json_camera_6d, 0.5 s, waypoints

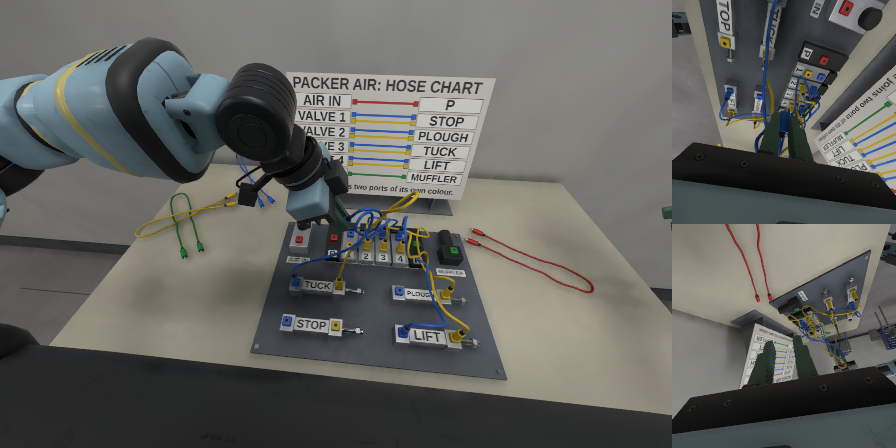R 551 -8 360, -67 19 72, -43 69 -58, 25. L 9 -6 386, 42 50 76, 1 -83 55, 13. Base. Head 5 50. Camera 521, 0 -64 -76
{"right": {"position": [0.551, -0.008, 0.360], "rotation": [0.604, 0.700, 0.381, -0.431, 0.689, -0.583], "gripper": 0.025}, "left": {"position": [0.009, -0.006, 0.386], "rotation": [-0.909, 0.221, 0.354, 0.012, -0.834, 0.551], "gripper": 0.013}, "base": [0.000, 0.000, 0.000], "head": [0.094, 0.870]}

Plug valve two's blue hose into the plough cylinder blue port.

{"right": {"position": [0.551, -0.008, 0.360], "rotation": [0.604, 0.700, 0.382, -0.431, 0.690, -0.582], "gripper": 0.025}, "left": {"position": [0.056, 0.070, 0.397], "rotation": [-0.712, 0.511, 0.482, -0.135, -0.772, 0.621], "gripper": 0.000}, "base": [0.000, 0.000, 0.000], "head": [0.094, 0.870]}
